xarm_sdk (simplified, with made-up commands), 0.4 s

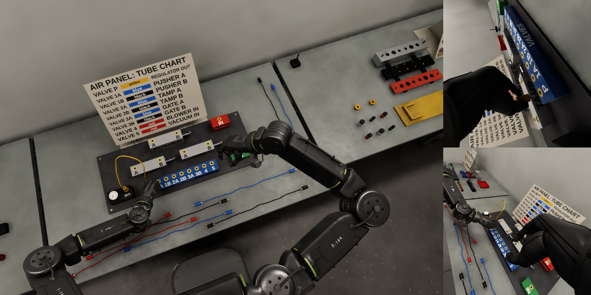R 433 -223 378, -24 35 -90, 82 58 0, 14, tips 12 21 104, 13 58 105, 6 37 62, -8 34 56, -18 33 50. L 542 73 86, 74 27 -62, -34 94 0, 4, tips 16 -27 105, 13 -50 105, 6 -37 54, -9 -36 48, -18 -34 44. Base. Camera 186 -123 1220, 33 -11 -94, -34 -94 -1
right.set_servo_cartesian([433.1, -222.6, 378.3, 179.8, -25.3, 125.3])
right.set_gripper_position(148)
right.move_thumb(12.5, 20.8, 104.3)
right.move_index(13.1, 57.7, 105.3)
right.move_middle(5.6, 37.2, 62.0)
right.move_ring(-8.5, 34.0, 55.9)
right.move_little(-17.6, 33.1, 49.6)
left.set_servo_cartesian([541.6, 73.3, 85.7, 179.9, 52.0, -160.2])
left.set_gripper_position(38)
left.move_thumb(16.0, -27.3, 104.7)
left.move_index(13.0, -50.2, 105.5)
left.move_middle(5.6, -36.9, 54.3)
left.move_ring(-8.6, -36.0, 48.0)
left.move_little(-18.0, -34.2, 44.0)
base.move(0.0, 0.0, 0.0)

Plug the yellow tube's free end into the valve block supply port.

right.set_servo_cartesian([433.2, -222.5, 378.3, 179.8, -25.3, 125.3])
right.set_gripper_position(145)
right.move_thumb(12.6, 20.9, 104.3)
right.move_index(13.0, 57.8, 105.3)
right.move_middle(5.6, 37.3, 61.5)
right.move_ring(-8.5, 34.0, 55.8)
right.move_little(-17.3, 33.1, 49.8)
left.set_servo_cartesian([540.5, 70.9, 75.9, 177.6, 49.4, -162.0])
left.set_gripper_position(0)
left.move_thumb(15.8, -32.6, 102.9)
left.move_index(13.6, -43.4, 103.5)
left.move_middle(5.6, -36.9, 55.3)
left.move_ring(-8.6, -35.0, 49.0)
left.move_little(-17.6, -34.2, 44.2)
base.move(0.1, 0.0, 0.0)
